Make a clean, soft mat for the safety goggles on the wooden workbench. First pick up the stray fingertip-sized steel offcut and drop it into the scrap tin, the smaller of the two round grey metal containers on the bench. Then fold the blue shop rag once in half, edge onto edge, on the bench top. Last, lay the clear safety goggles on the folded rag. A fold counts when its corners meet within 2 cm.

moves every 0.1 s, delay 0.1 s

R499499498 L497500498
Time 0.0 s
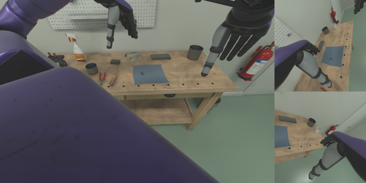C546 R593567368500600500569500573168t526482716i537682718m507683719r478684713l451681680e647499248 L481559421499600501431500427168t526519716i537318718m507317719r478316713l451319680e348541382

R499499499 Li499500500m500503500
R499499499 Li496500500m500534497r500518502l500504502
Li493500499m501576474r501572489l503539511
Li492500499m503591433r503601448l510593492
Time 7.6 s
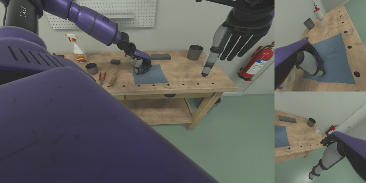C546 R593567367500600500569500573168t526482716i537682718m507683719r478684713l451681680e647499248 L514644452499600500414499449000t529438696i531402699m511425629r483430616l463432605e388502398

Lt501495498i501504497m500499498r500499498l501500498
Li501505497m500500495r500500495l501499495
Lm500501494r500500495
Lm500500494r500500495l501499496
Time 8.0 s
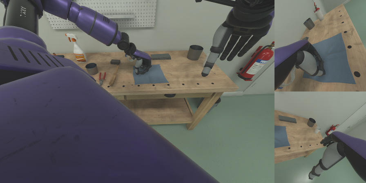C546 R593567367500600500569500573168t526482716i537682718m507683719r478684713l451681680e647499248 L514644452499600500414499449000t529438696i532403698m511424626r483430612l463431601e388502398

Lm500500495r500499495l500499496
Lm500499496l500499496
L498497498m500499497r499498497
L498491498
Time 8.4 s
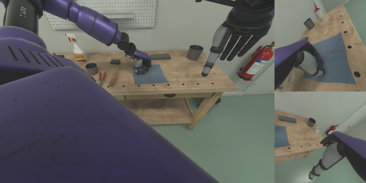C546 R593567367500600500569500573168t526482716i537682718m507683719r478684713l451681680e647499248 L514644452499600500414499449000t529438696i532404698m512424619r483429606l463430596e388502398

L497482498
L494471499t501495498m499500498r500499498l501500499
L489462499500498500500t501494498i501505498m500500497r500498497l500499498
L483456500500497500500m500499496r500499496l500499497
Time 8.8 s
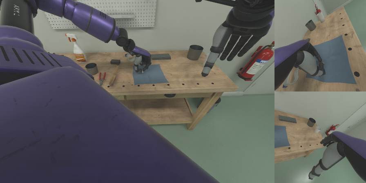C546 R593567367500600500569500573168t526482716i537682718m507683719r478684713l451681680e646499248 L513635452500600501414501449000t529438696i532404698m511423617r483428604l462429595e384501395

L477456500499497501500t501493498i501506498m500499496r499499496l500499497
L473465501499496502500i501506497m500499496r499499496l500499497e485505493
L470476502498495503500
L467482502498495503500m500499498r500498498l501499498
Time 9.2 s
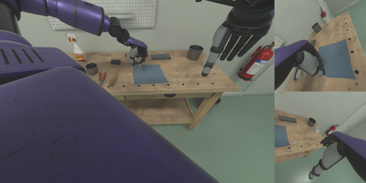C546 R593567368500600500569500573168t526482716i537682718m507683719r478684713l451681680e647499248 L504619453503600502418504444000t530437696i532404698m511422612r482426600l461428591e368503387

L464486503499495503500e495496494
L463492502499494504500e502478492
L462496502499494504500e513462492
L460497503499494504500e517452489
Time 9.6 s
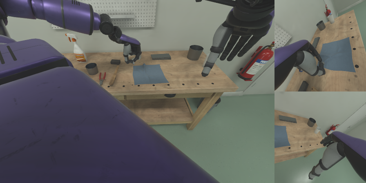C546 R593567367500600500569500573168t526482716i537682718m507683719r478684713l451681680e647499248 L492615454505600502423505437000t530437696i532404698m512421611r482425598l462427589e356507379

L454497503499493504500e513460488
L450498503499491503500e505474487
L446499503500490503500e501481487
L444500503500490503500e500484487
